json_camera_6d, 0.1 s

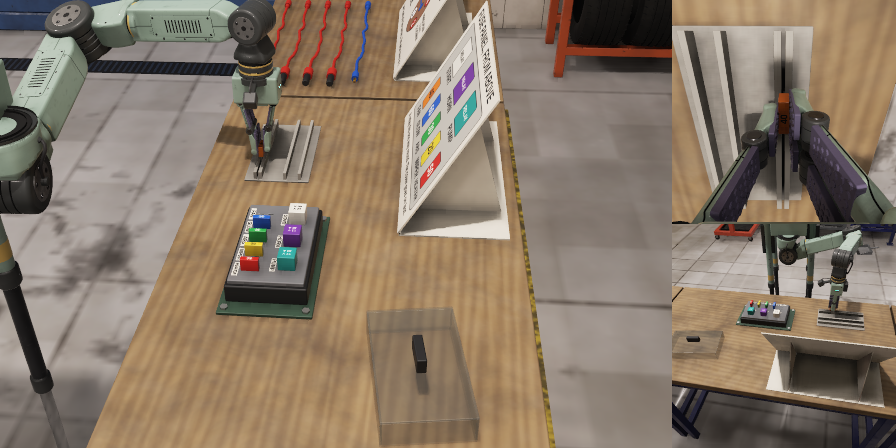R -144 -159 1670, 2 82 57, -100 -4 9, 8. Base. Camera 1757, -2 -82 -58
{"arm": {"position": [-0.144, -0.159, 1.670], "rotation": [-0.097, 0.574, -0.813, -0.995, -0.041, 0.090], "gripper": 0.008}, "base": [0.000, 0.000, 0.000]}

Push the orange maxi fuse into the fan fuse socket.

{"arm": {"position": [-0.144, -0.166, 1.665], "rotation": [-0.097, 0.574, -0.813, -0.995, -0.041, 0.090], "gripper": 0.000}, "base": [0.000, 0.000, 0.000]}
